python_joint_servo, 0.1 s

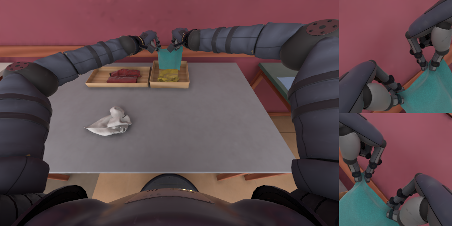R joints 107 17 -120 69 34 -23 81, 788 -29 214, 57 12 -81, 73 38 57, 1, tips 15 34 126, 24 49 125, 7 51 127, -10 43 56, -22 41 51. L joints 91 29 -95 70 41 -16 58, 788 65 207, 54 -34 -77, -71 32 -63, 0, tips 14 -36 126, 24 -51 126, 6 -52 126, -10 -43 56, -22 -42 51. Torso joints 606. Base. Head 0 54. Camera 123 0 507, 58 0 -81, 0 -100 0
right.servo_j([1.873, 0.292, -2.095, 1.206, 0.589, -0.407, 1.418])
right.gripper.move(0.001)
right.move_thumb(0.015, 0.034, 0.126)
right.move_index(0.024, 0.049, 0.125)
right.move_middle(0.007, 0.051, 0.127)
right.move_ring(-0.010, 0.043, 0.056)
right.move_little(-0.022, 0.041, 0.051)
left.servo_j([1.592, 0.498, -1.662, 1.216, 0.717, -0.273, 1.004])
left.gripper.move(0.000)
left.move_thumb(0.014, -0.036, 0.126)
left.move_index(0.024, -0.051, 0.126)
left.move_middle(0.006, -0.052, 0.126)
left.move_ring(-0.010, -0.043, 0.056)
left.move_little(-0.022, -0.042, 0.051)
torso.move(0.606)
base.move(0.000, 0.000, 0.000)
head.move(0.001, 0.948)

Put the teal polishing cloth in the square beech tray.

right.servo_j([1.805, 0.217, -2.094, 0.999, 0.564, -0.305, 1.407])
right.gripper.move(0.000)
right.move_thumb(0.016, 0.052, 0.120)
right.move_index(0.022, 0.042, 0.123)
right.move_middle(0.006, 0.044, 0.123)
right.move_ring(-0.010, 0.042, 0.056)
right.move_little(-0.021, 0.041, 0.051)
left.servo_j([1.615, 0.395, -1.762, 1.000, 0.810, -0.126, 0.958])
left.move_thumb(0.016, -0.057, 0.120)
left.move_index(0.022, -0.042, 0.123)
left.move_middle(0.005, -0.045, 0.122)
left.move_ring(-0.011, -0.042, 0.056)
